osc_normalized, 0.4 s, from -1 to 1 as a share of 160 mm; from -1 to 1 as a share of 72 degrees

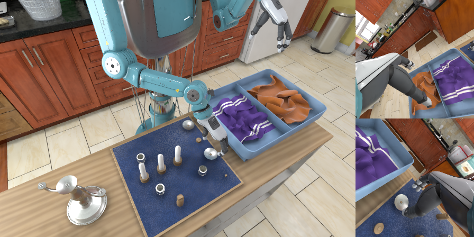R 505 -171 94, 0 -1 -100, 100 -7 0, 67, tips 15 6 125, 24 88 126, 6 88 126. L 448 127 371, 0 0 -100, -100 0 0, 96, tips 15 12 123, 21 -106 124, 4 -106 125. Base. Camera 702 -559 713, -46 46 -75, 69 72 2

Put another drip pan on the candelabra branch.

[0.010, 0.013, -0.036, -0.001, 0.000, 0.003, -0.40, 0.000, 0.000, 0.000, 0.000, 0.000, 0.000, 0.000, 0.000, 0.000, 0.000, 0.000, 0.000, 0.000, 0.000, 0.000, -1.00, 0.000, 0.000, 0.000, 0.000, 0.000, 0.000, 0.000, 0.000, 0.000, 0.000, 0.000, 0.000]
